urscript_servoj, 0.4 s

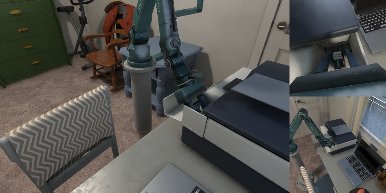R joints 24 33 130 -14 -21 -21, 460 -133 134, 64 -4 -76, -6 -100 0, 49. Camera 682 -617 566, -60 56 -57, 70 71 -3
servoj([0.4132, 0.5795, 2.2730, -0.2406, -0.3718, -0.3638])
rq_move(141)

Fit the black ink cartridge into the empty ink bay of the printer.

servoj([0.4273, 0.4404, 2.3154, -0.2417, -0.2748, -0.3529])
